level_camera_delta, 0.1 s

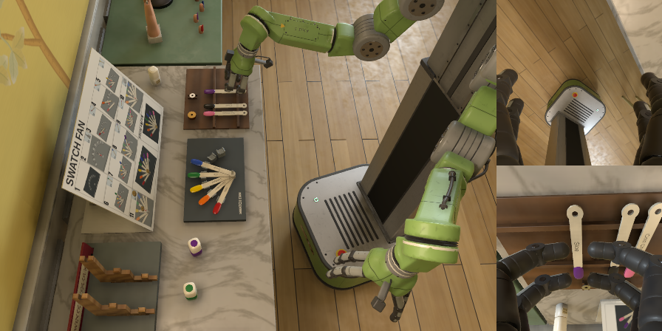R -35 1047 917, -30 95 -1, 3 0 -100, 16, tips 18 -16 131, 18 16 130, -18 16 131, -18 -16 131. L 255 884 234, -16 99 -4, -83 -12 55, 126, tips 18 74 147, 18 -74 147, -18 -74 147, -18 74 147. Base. Camera 1898, 1 86 51, 100 -2 0

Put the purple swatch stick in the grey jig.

R501501502501500499500t500500500i500499500m500499500r500500500 L500500500
